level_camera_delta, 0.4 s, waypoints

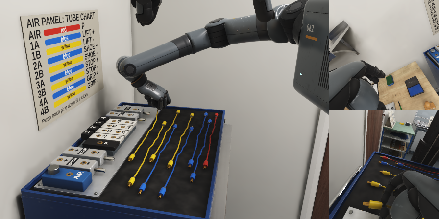R -24 415 1137, 7 92 39, 93 8 -35, 0, tips 18 34 107, 25 55 109, 6 44 68, -13 41 61. L 42 12 321, 0 100 0, 100 0 -1, 96, tips 17 13 122, 29 -106 123, 6 -107 125, -18 -107 121. Base. Camera 453, 0 35 94, 100 0 0

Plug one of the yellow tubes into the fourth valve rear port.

R536498458499501499500t501503498i500497499m500500500r500500500 L500500500 B500500500
